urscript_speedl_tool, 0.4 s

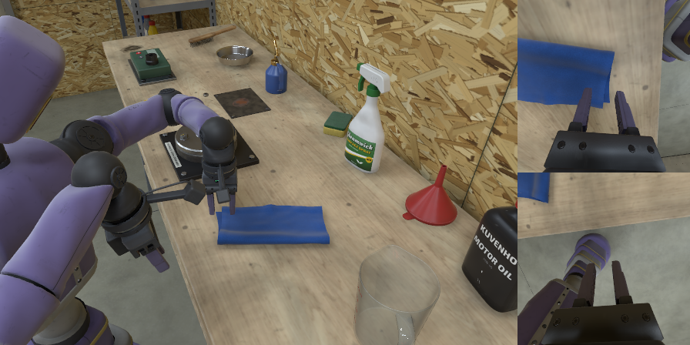R -157 485 429, 25 96 12, 40 1 -92, 22. L -83 595 661, 0 99 -10, -100 0 -2, 32. Camera 659, 0 60 80, 100 1 0

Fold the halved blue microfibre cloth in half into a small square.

speedl(in_tool([0.000, 0.000, 0.000, 0.00, 0.00, 0.00]), a=5) # right
rq_move(171) # right
speedl(in_tool([-0.017, -0.023, 0.061, 0.00, 0.00, 0.00]), a=5) # left
rq_move(134) # left
